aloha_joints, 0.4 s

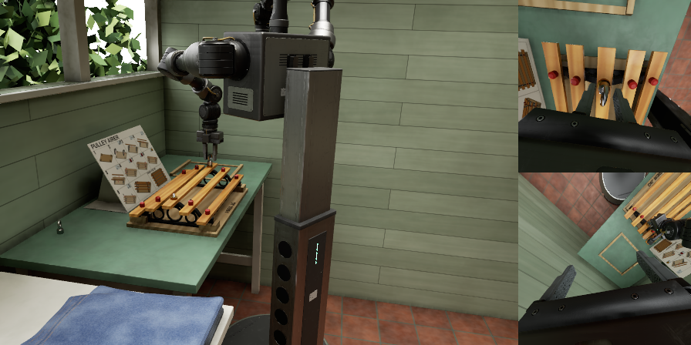R joints -21 146 38 117 -63 45 159, 429 -318 562, 0 0 -100, 0 100 0, 110. L joints 87 -12 -123 80 -57 2 -63, 464 -44 141, 1 -1 -100, -92 -40 0, 33. Torso joints 935. Base. Camera -945 1123 642, 66 -69 -30, -72 -69 3
[1.517, -0.205, -2.143, 1.391, -0.998, 0.036, -1.102, 0.30, -0.375, 2.554, 0.663, 2.043, -1.093, 0.779, 2.768, 1.00, 0.935, 0.000, 0.000, 0.000]

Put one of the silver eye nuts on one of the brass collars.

[1.529, -0.180, -2.143, 1.416, -1.000, 0.036, -1.107, 0.38, -0.375, 2.555, 0.664, 2.043, -1.092, 0.779, 2.769, 1.00, 0.935, 0.000, 0.000, 0.000]
